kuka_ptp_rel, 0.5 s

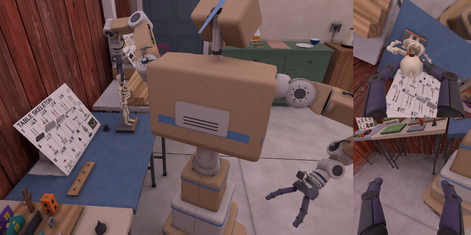R joints -20 83 -51 118 -58 15 72, -113 -324 152, -65 56 -51, 74 62 -26, 126, tips 0 -74 146, 0 74 147. L joints 124 28 103 72 69 36 -142, 293 650 353, 0 2 -100, -62 -78 -1, 43, tips 0 29 146, 0 -30 146. Torso joints 537. Base. Camera -763 -207 881, 77 36 -53, 42 -91 -1

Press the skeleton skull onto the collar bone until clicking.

L: PTP_REL {A1 0.68, A2 -0.15, A3 -0.31, A4 -0.26, A5 0.39, A6 0.68, A7 0.39}
L: GRIP(28.5)
